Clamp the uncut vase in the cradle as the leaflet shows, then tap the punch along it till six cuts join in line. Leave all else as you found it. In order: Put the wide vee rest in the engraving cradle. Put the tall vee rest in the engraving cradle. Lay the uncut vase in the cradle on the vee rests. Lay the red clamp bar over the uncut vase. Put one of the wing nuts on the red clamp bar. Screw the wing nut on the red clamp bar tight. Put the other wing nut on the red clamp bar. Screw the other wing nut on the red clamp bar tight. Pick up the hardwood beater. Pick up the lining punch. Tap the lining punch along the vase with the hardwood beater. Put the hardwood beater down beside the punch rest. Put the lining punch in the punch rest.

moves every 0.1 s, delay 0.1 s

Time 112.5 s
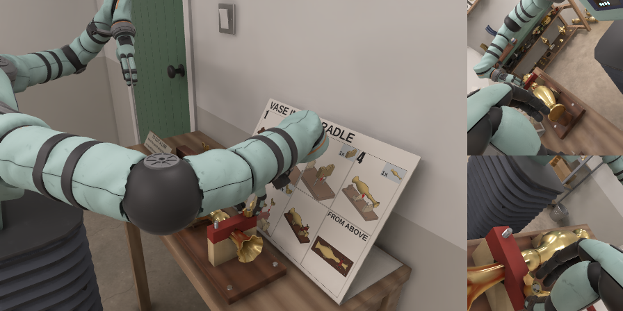C526 R510600400496600502415495553021t513522604i518556606m503556605e479552333 L426552490503600503453498588055t513495605i518428605m503427605e367551538

Ri500495500m500495500
Rt500499500i500495500m500495500
Ri500494500m500494500
R498498500500503500500i500499500m500495500
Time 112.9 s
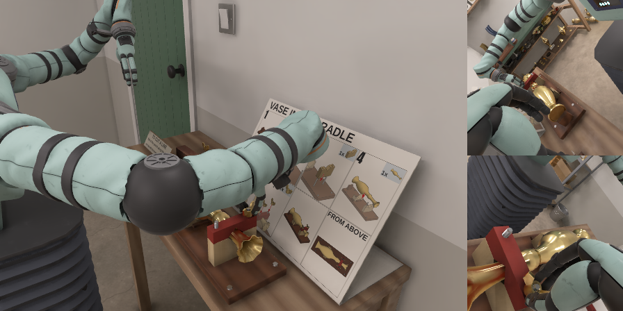C526 R510600399496600502415495553013t513525605i518550606m503550605e479552333 L426552490503600503453498588055t513495605i518428605m503427605e367551538

R499498500499518500500m500494500
R499498499499533500500t500505499i500495498m500499499
R499498499500539500500t501516495i499487495m501496497
R499498499501541500500t503527490i499481492m501492495
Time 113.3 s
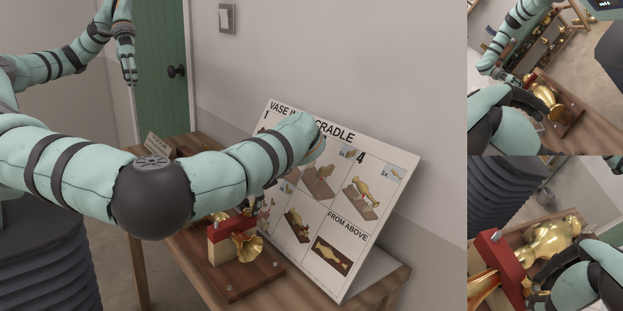C526 R511600399496600502432496573012t512523605i518549606m503546606e476551327 L426552490503600503453498588055t513495605i518428605m503427605e367551538

R499498499501541499500t505531487i499480491m501488493
R499498499500541499500i499482491
R499499499501541500500t507529487m500487493
R499499499501541500500
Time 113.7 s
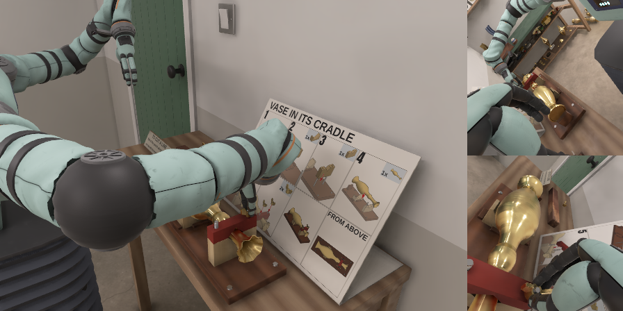C526 R513600396499600503487497599008t509526604i517546605m505547606e468543317 L426552490503600503453498588055t513495605i518428605m503427605e367551538

R498498499500541500500t509529487i498483492
R499498499501540500500t508526489i497487494m502488493
R499499499501536500500t509527488i498486493m503486492
R498499499500532500500t510528487m502485492
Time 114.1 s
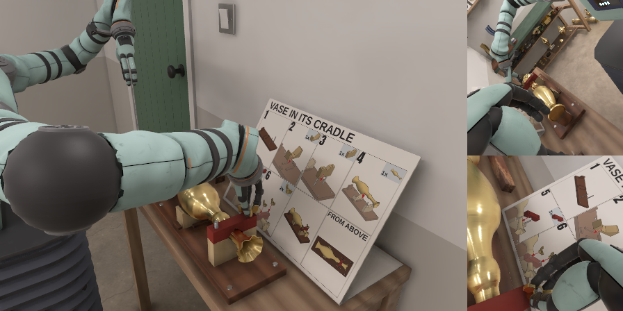C526 R512600393501600504547496588007t509527604i519543604m502548606e463535313 L426552490503600503453498588055t513495605i518428605m503427605e368551538

R498498500500529499500m499484491
R500498499500526499500t514527488m497483491
R501498497500523500500t517528487
R501498497499519500500
